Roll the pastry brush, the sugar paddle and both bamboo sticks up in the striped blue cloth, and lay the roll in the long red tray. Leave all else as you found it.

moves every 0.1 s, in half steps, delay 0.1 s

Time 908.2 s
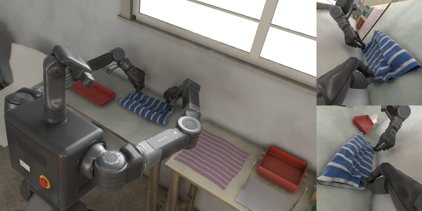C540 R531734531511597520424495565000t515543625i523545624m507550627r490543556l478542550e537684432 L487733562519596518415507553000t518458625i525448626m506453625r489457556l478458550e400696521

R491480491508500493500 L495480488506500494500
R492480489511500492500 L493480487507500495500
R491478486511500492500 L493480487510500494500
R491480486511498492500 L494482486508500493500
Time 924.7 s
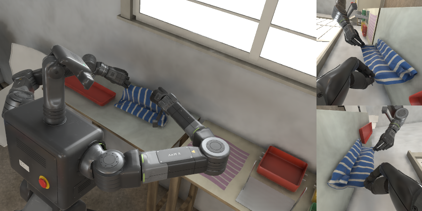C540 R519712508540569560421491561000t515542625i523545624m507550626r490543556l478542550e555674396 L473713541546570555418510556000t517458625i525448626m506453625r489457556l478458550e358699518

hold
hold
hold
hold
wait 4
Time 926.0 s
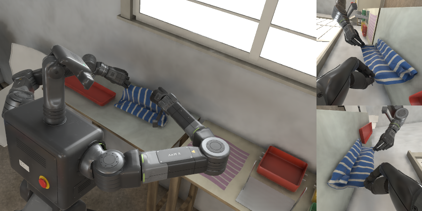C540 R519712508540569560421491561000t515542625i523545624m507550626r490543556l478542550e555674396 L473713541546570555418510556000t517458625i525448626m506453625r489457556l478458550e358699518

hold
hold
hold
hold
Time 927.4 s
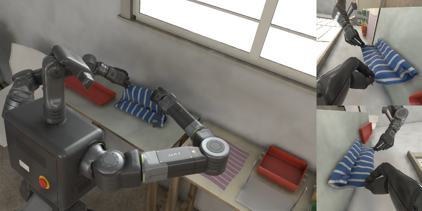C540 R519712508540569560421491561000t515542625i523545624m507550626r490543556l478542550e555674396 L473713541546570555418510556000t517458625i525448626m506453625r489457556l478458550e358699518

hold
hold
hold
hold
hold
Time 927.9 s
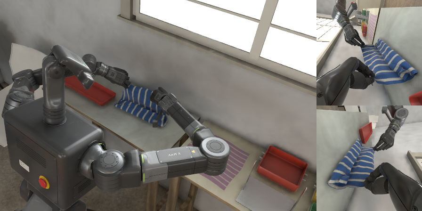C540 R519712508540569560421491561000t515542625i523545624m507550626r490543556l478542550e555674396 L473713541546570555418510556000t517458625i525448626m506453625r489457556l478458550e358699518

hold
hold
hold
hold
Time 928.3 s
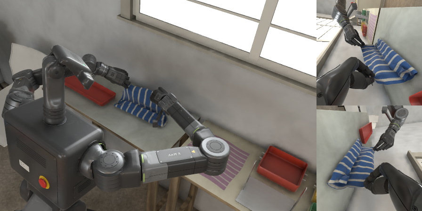C540 R519712508540569560421491561000t515542625i523545624m507550626r490543556l478542550e555674396 L473713541546570555418510556000t517458625i525448626m506453625r489457556l478458550e358699518

hold
hold
hold
hold
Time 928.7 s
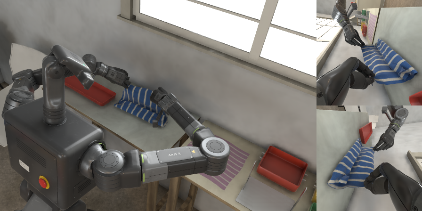C540 R519712508540569560421491561000t515542625i523545624m507550626r490543556l478542550e555674396 L473713541546570555418510556000t517458625i525448626m506453625r489457556l478458550e358699518

hold
hold
hold
hold
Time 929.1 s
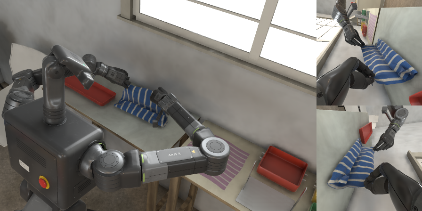C540 R519712508540569560421491561000t515542625i523545624m507550626r490543556l478542550e555674396 L473713541546570555418510556000t517458625i525448626m506453625r489457556l478458550e358699518

hold
hold
hold
hold
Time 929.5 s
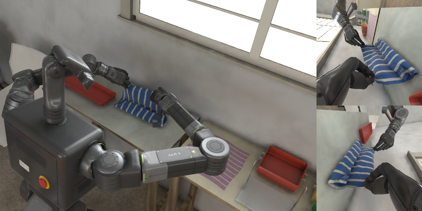C540 R519712508540569560421491561000t515542625i523545624m507550626r490543556l478542550e555674396 L473713541546570555418510556000t517458625i525448626m506453625r489457556l478458550e358699518

hold
hold
hold
hold
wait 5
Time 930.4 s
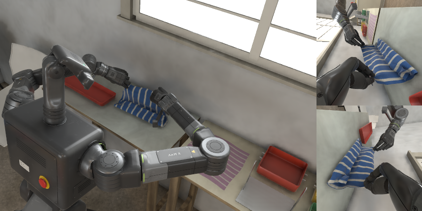C540 R519712508540569560421491561000t515542625i523545624m507550626r490543556l478542550e555674396 L473713541546570555418510556000t517458625i525448626m506453625r489457556l478458550e358699518

hold
hold
hold
hold
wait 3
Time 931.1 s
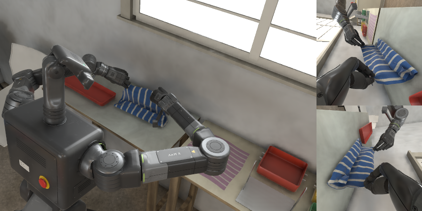C540 R519712508540569560421491561000t515542625i523545624m507550626r490543556l478542550e555674396 L473713541546570555418510556000t517458625i525448626m506453625r489457556l478458550e358699518

hold
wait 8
R498498495 L497498496501500498500
R498500492503500499500 L497498494503500499500
R495500488 L492500489504500497500
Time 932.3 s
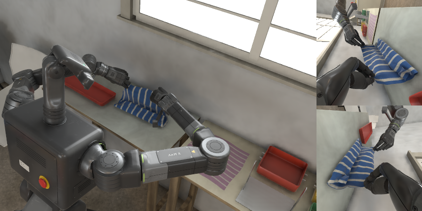C540 R519712508540569560421491561000t515542625i523545624m507550626r490543556l478542550e555674396 L473713541546570555418510557000t517458625i525448626m506453625r489457556l478458550e358700518

R491502484504500497500 L491500484504500497500
R489502478504500497500 L488500480505500496500
R488504476505500496500 L484500478506500497500
R487504473505500496500 L484504475507500495500
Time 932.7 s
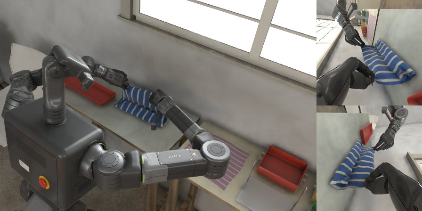C540 R518713506541567562421491561000t515542625i523545624m507550626r490543556l478542550e555676394 L471713539547567557418510557000t517458625i525448626m506453625r489457556l478458550e355700517

R485506474505500496500 L482506475506500497500
R484508475504500497500 L482510475505500496500
R485510476504500497500 L484512475
R485512476504500497500 L484514475504500497500
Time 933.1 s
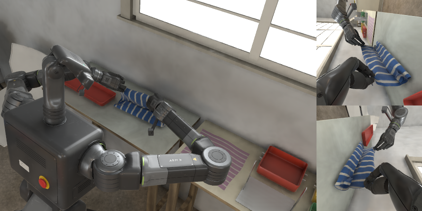C540 R515714501542564564421491561000t515542625i523545624m507550626r490543556l478542550e556679390 L468714534549564560418510557000t517458625i525448626m506453625r489457556l478458550e350700514

R485514476 L484514478
R484516478503500499500 L484514478
R486518479 L483516480501500498500
R485520481 L483518480
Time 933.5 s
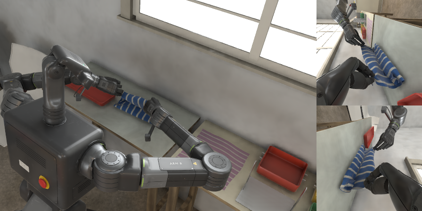C540 R513717497543563565421491561000t515542625i523545624m507550626r490543556l478542550e556683388 L465718530550562561419510557000t517458625i525448626m506453625r489457556l478458550e346701512

R487520482501500498500 L485520481
R484522483 L487522482
R486522484 L489522483
R490522485 L490524485
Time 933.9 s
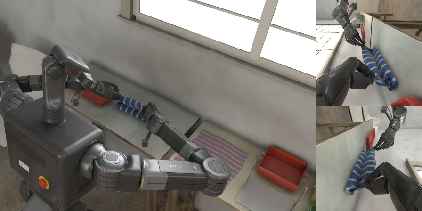C540 R510722493543562566421491561000t515542625i523545624m507549626r490543556l478542550e556687386 L462722527551561561419510557000t517458625i525448626m506453625r489457556l478458550e342701509

R491524486499500502500 L493524487499500502500
R494526490 L494524490
R495524493496500503500 L496524491496502503500
R497520494 L497520494
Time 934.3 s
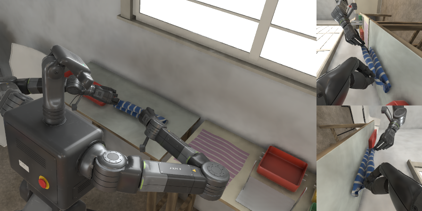C540 R508727491543562565421491561000t515542625i523545624m507549626r490543556l478542550e555691385 L461727524550562561419510557000t517458625i525448626m506453625r489457556l478458550e341703508

R497514496497500501500 L497516496499500502500
R499510497499500502500e501498503 L497510496499498502500
R499506497 L497506496
hold
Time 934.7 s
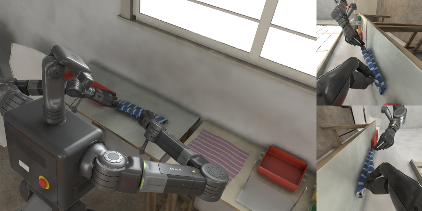C540 R508730490542564564421491561000t515542625i523545624m507550626r490543556l478542550e555692385 L460731524549563560418510557000t517458625i525448626m506453625r489457556l478458550e340704507

hold
L498498499
hold
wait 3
L501498498
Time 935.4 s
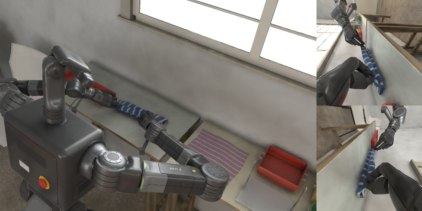C540 R508731490542564564421491561000t515542625i523545624m507550626r490543556l478542550e555692385 L460731524549564559418510557000t517458625i525448626m506453625r489457556l478458550e340704507

hold
hold
hold
hold
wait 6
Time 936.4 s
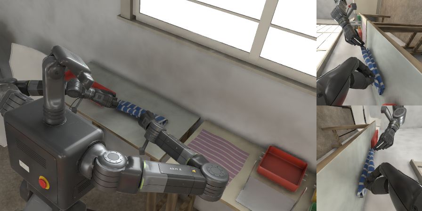C540 R508731490542564564421491561000t515542625i523545624m507550626r490543556l478542550e555692385 L460732524549564559418510557000t517458625i525448626m506453625r489457556l478458550e340704507

hold
R499500497 L499500497
R497502496498500499500 L497502496
R497506494497500501500 L496504495497502501500
R497506494 L494504494496502503500
R496510491496500503500 L495506493496500503500
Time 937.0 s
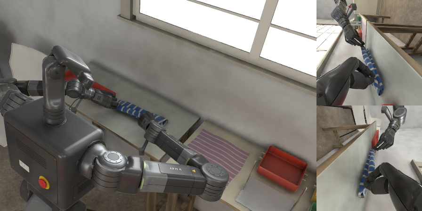C540 R507732490542565563421491561000t515542625i523545624m507550626r490543556l478542550e555692385 L460732523549565558419510557000t517458625i525448626m506453625r489457556l478458550e340704507

R496512491496500503500 L494512490496500503500
R497514489495500502500 L491514491494500503500
R496514491496500503500 L491514491
R498512492496500503500 L493512492496500503500
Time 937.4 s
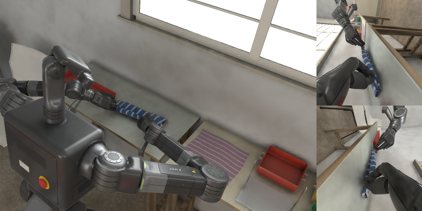C540 R507735488541568561421492561000t515542625i523545624m507550626r490543556l478542550e555692384 L458735522548567556418510557000t517458625i525448626m506453625r489457556l478458550e339704507

R497510494496500503500 L495510493496500503500
R498506495 L496506495
R498504495499500502500 L496504498499500502500
L498502499
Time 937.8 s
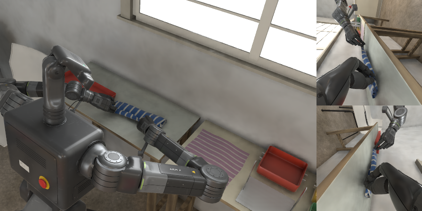C540 R506737487540569560421492561000t515542625i523545624m507550626r490543556l478542550e555693384 L458737521547569555418511557000t517458625i525448626m506453625r489457556l478458550e339704506

hold
hold
hold
hold
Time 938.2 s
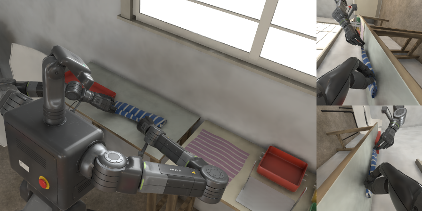C540 R506737487539570560421492561000t515542625i523545624m507550626r490543556l478542550e555693384 L457738521547569555418510557000t517458625i525448626m506453625r489457556l478458550e339704506

hold
hold
hold
hold
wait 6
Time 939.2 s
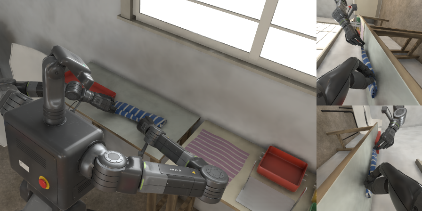C540 R506737487539570560421492561000t515542625i523545624m507550626r490543556l478542550e555693384 L457738521547569555418510557000t517458625i525448626m506453625r489457556l478458550e339704506

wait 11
Rt501508497i499499500m499494497r500500501l500500501 Lt499491496i497508497m500502498r500500501l500500501
Rt500499499i501507502m500503499r500500503 Lt498500499i499499500m501494500r501502503l500500503
Rt500489500i502514502m500513499r500498507l501498505 Lt498510500i500490500m501484501r500501505l501502507
Rt499485500i501518501m500517499r500497508l501497508 Lt498514500i500487499m500481501r500501505l501502504
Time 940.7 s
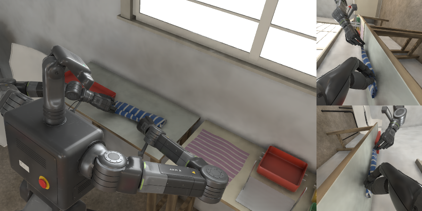C540 R506737487539570560421492561000t516542624i523547624m507550626r490543557l478542551e555693384 L457738521547569555418510557000t517458624i525447626m506452624r490458557l478458552e339704506

Rt500486500i501515500m499514499r500498506 Lt498514500i499487499m500485500r500501504l500501503
Rt500493500i499509499m499506500r500499503 Lt499507500i499493499m500494500r500500502l500500502
Rt500498500r500500502 Li499498500r500500502
Rl500500501 Lr500500502l501500502
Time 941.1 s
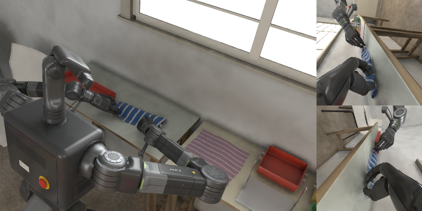C540 R506737487539570560421492561024t515527624i524565626m506567625r490540565l479539559e555693384 L457738521547569555418510557024t515473624i524433625m506433625r490459563l478460557e339704506

Lr500500502
Lr500500502
Ll500501501
Lr500501501
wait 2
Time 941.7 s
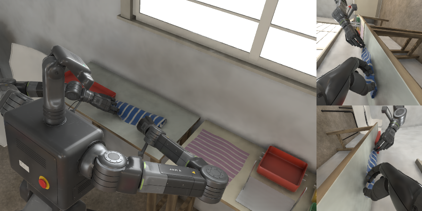C540 R506737487539570560421492561024t515527624i523566625m506567625r490540566l479539560e555693384 L457738521547569555418510557025t515473624i524434626m507433625r490460566l478461559e339704506

hold
hold
R497494496 L497494496499500502500
R497490494497500501500 L495488493
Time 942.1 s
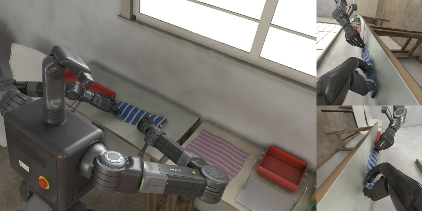C540 R506737487539570560421492561024t515527624i523566625m506567625r490540566l479539560e555693384 L457738521547569555418510557025t515473624i524434626m507433625r490460566l478461560e339704506

R494484490 L491480491496500503500
R493480487496502503500 L488474489494498503500
R494476490494504506500 L489470492488496505500
R499472493492504511500 L491470495484492505500
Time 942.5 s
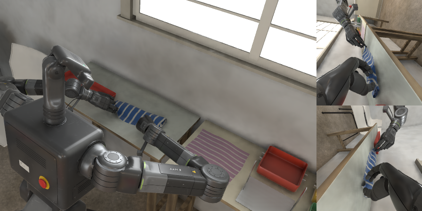C540 R505734485539571558422492562024t515527624i523566625m506567625r490540566l479539560e555691383 L456734519545572553418510556025t515473624i524434626m507433625r490460566l478461560e338702507

R502470496490506515500 L492470502479490505500
R507470499489506517500 L493470505477488506500
R508472502489508517500 L495472509478488504500
R512472504489508517500 L497476510479486505500
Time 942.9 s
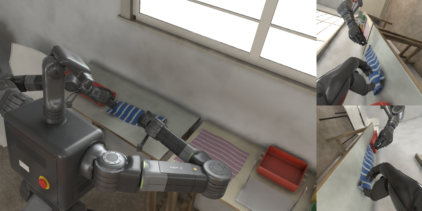C540 R506729484534579551425489566024t515527624i523566625m506567625r490540566l479539560e556687384 L454729520539581545414515548025t515473624i524434626m507433625r490460566l478461560e338699508

R511474508489510517500 L499478511480484503500
R516476513490510515500 L499480511481482501500
R517480516490512515500 L501482512481480501500
R518482517490512515500 L502482513481480501500
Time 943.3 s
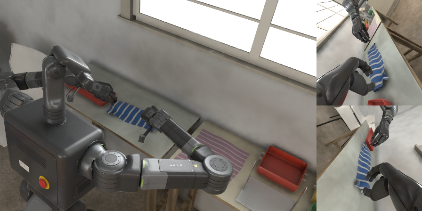C540 R508725486528586543431486571024t515527624i523566625m506567625r490540566l479539560e556682385 L453725522533587537409519536025t515473624i524434626m507433625r490460566l478461560e340698509

R518484517491512513500 L502482513484482501500
R518484517492510511500 L501484512484482501500
R515484515493510512500 L500486509486484501500
R512486511494508511500 L501488507488488501500
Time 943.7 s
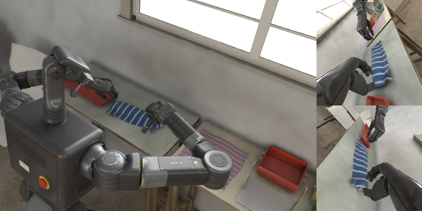C540 R512723490523591535438485577024t515527624i523566625m506567625r490540566l479539560e556679388 L454723524528591530405522521025t515473624i524434626m507433625r490460566l478461560e341698510

R510490507496506507500e499488506 L500490504493492501500
R506492506 L499492502496494500500
R504496502499502502500
hold
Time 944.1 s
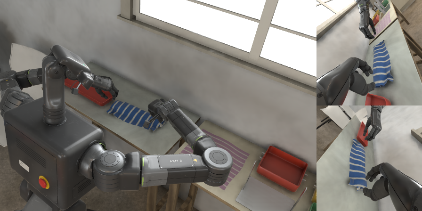C540 R513721492520593532442485580024t515527624i523566625m506567625r490540566l479539560e556677389 L454721525526593527404523515025t515473624i524434626m507433625r490460566l478461560e342698511

hold
hold
R501496498500502500500t500497500i500503500m500503500 L501496498500498500500t500502500i500497500m500497500
R500496500499504502500t500492500i500509500m500508500 L503496499498494499500t500508500i500492500m500492500
R501496503500508504500t500486500i500514500m500513500 L503496499496490500500t500513500i500487500m500487500
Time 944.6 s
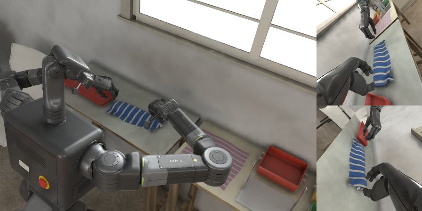C540 R514721492519593532443485581028t515526624i523568625m506568625r490540566l479539560e556677389 L454721525526593527404523514027t515474624i524432626m507432625r490460566l478461560e342698511

R503498504500512504500t500483500i500517500m500516500 L502498501496488500500t500517500i500484500m500484500
R504500505499516506500t500484500i500516500m500516500 L503498504495484502500t500518500i500483500m500483500
R503498506496518507500t500489500 L504498505493480501500t500514500i500486500m500486500
R502498508495520509500 L504498505491476500500m500492500
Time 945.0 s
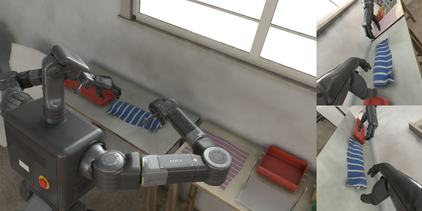C540 R514721492518594529451483585066t515507625i523588625m506588625r490540566l479539560e556678390 L454721526523594526403523504067t515494625i524412626m507412626r490460566l478461560e344699511

R504498509498520508500 L504496505491474500500
R506500510498522508500 L504498505490474502500e516504508
R506500510498522508500 L506498506490474502500
R503498511497522510500 L504498505490476502500
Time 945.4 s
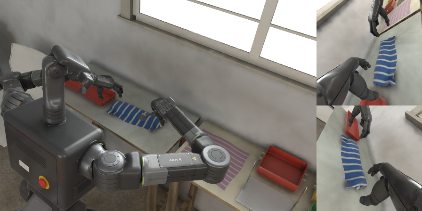C540 R515721495517596524465483592073t515503625i523590625m506590625r490540566l479539560e556679393 L455721527519596523404522485078t515500624i524407626m507407626r490460566l478461560e346700512

R504498509497522510500 L504498505491476500500
R504498509497522510500 L504496505491474500500
R502498508497522510500 L504498505489474499500
R504498509497522510500 L503498506490474502500
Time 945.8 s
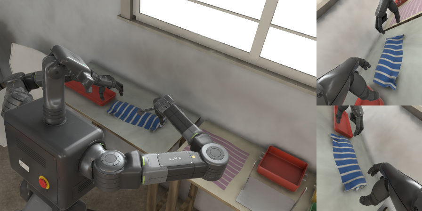C540 R516722497513597520480483597073t515503625i523590625m506590625r490540566l479539560e555680396 L456721528515597519408520467078t515500624i524407626m507407626r490460566l478461560e350702514

R507498508496522507500 L503498506490476502500
R507498508496522507500e498494517 L504498505490476502500
R505498507498522508500 L504498505491474500500
R505498507497522510500 L504500505491474500500
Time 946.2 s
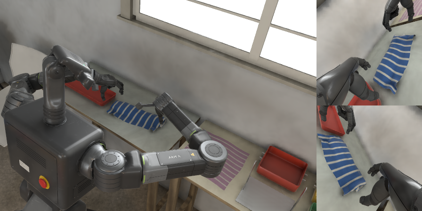C540 R517722498510598515496485599073t515503625i523590625m506590625r490540566l479539560e554680399 L457722530511598514415517451078t515500624i524407626m507407626r490460566l478461560e355703515

R504498509497522510500 L504500505491474500500
R504502509495522509500 L505502507492474502500
R504506509494522506500 L508506506491474504500
R504510509493522505500 L508510506493474505500
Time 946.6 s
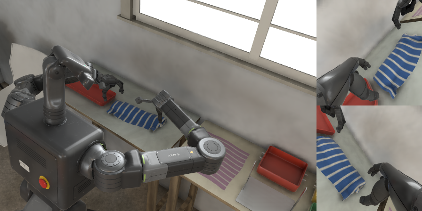C540 R518722500506599512512488599073t515503625i523590625m506590625r490540566l479539560e553680402 L458722531509599510425513435078t515500624i524407626m507407626r490460566l478461560e360705516

R504512509493522505500 L509512505493474505500
R504512509493522505500 L507510504494476503500
R503512511493522505500 L506512506494476503500
R505512512493524505500 L506514506493474505500
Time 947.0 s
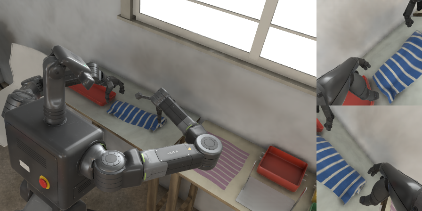C540 R519725502503600506527494596073t515503625i523590625m506590625r490540566l479539560e552681407 L459725532505600505437507423078t515500624i524407626m507407626r490460566l478461560e367707518

R505514512495522504500 L508512506493474505500
R503516511495520504500 L507512504494476506500
R502520508495516504500 L505514503495480504500e526502502
R500522504496510503500 L504520502496486503500e512504499
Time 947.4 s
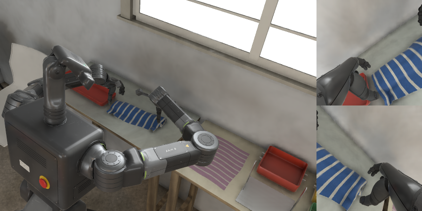C540 R519728505500600501541499591073t515503625i523590625m506590625r490540566l479539560e550683412 L460728534501600501451501413078t515500624i524407626m507407626r490460566l478461560e373709518

R500524500 L500524500
R501518498 L498522499
R501512498 L497516496
L499508497
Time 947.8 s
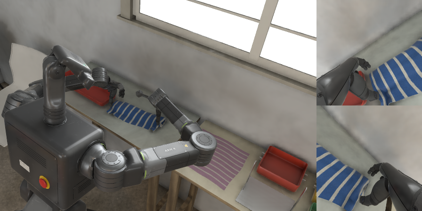C540 R520733505500600500544500590073t515503625i523590625m506590625r490540566l479539560e549685414 L461733534500600500455500411078t515500624i524407626m507407626r490460566l478461560e374710518

R498502499
hold
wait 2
R499500497 L498500499
R501502498 L498504499
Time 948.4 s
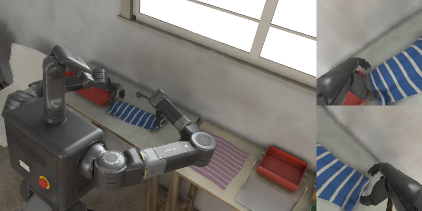C540 R520734505500600500544500590073t515503625i523590625m506590625r490540566l479539560e549685414 L461734534500600500455500411078t515500624i524407626m507407626r490460566l478461560e374711517

R501508498 L501510498
R500512500 L501514498
R498516499 L501516498
R498514499e499502502 L500516500
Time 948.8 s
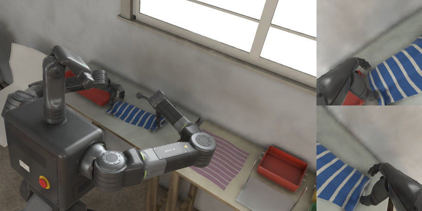C540 R520736505500600500544500590073t515503625i523590625m506590625r490540566l479539560e549686414 L461736534500600500455500411078t515500624i524407626m507407626r490460566l478461560e374712517

R499510497 L500512500
R499506497 L501506498
hold
hold
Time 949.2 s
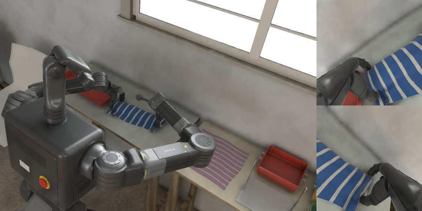C540 R520738505500600500544500590073t515503625i523590625m506590625r490540566l479539560e548687414 L461738534500600500455500411078t515500624i524407626m507407626r490460566l478461560e373713516

L498498499
hold
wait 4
Rt500504500i500494500m500495500 Lt500496500i500504500m500505500
Rt500510500i500488500m500489500 Lt500490500i500509500m500510500
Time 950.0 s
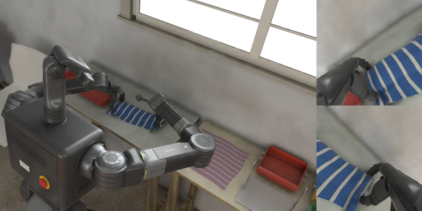C540 R520738505500600500544500590072t515503625i523590625m506590625r490540566l479539560e548687414 L461739534500600500455500411078t515499624i524407626m507407626r490460566l478461560e373713516

Rt500511500i500487500m500488500 Lt500489500i500510500m500512500
Rt500511500i500488500m500488500 Lt500489500i500510500m500512500
Rt500510500i500489500m500488500 Lt500490500i500511500m500512500
Rt500510500i500495500m500495500 Lt500490500i500511500m500511500
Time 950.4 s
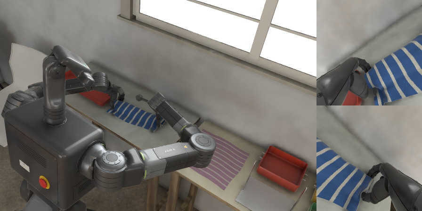C540 R520738505500600500544500590045t515516625i523575625m506576625r490540566l479539560e548687414 L461739534500600500455500411052t515487625i524419626m507421626r490460566l478461560e373713516

Rt500508500i500495500m500495500 Lt500491500i500505500m500506500
Rt500502499m500497499r500500499l500500499 Lt500497500i500506500m500503500
Rt501505499i500494500m500494499r500500497l500500497 Lt500497500
Ri500495499m500495499l501500497 Lt501498499i500503499m500503499
